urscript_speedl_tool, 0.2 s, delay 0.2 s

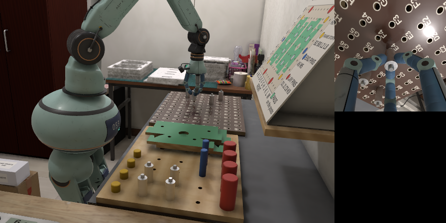R 138 360 1345, 0 100 1, -12 -1 99, 15, tips 0 -15 146, 15 8 146, -13 7 146. Base. Camera 1311, 1 32 95, 100 -3 0

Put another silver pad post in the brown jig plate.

speedl(in_tool([0.000, -0.001, 0.023, 0.00, 0.00, 0.00]), a=5)
rq_move(214)
set_thumb([0.000, 0.000, 0.000])
set_index([0.000, 0.000, 0.000])
set_middle([0.000, 0.000, 0.000])
set_base([0.000, 0.000, 0.00])
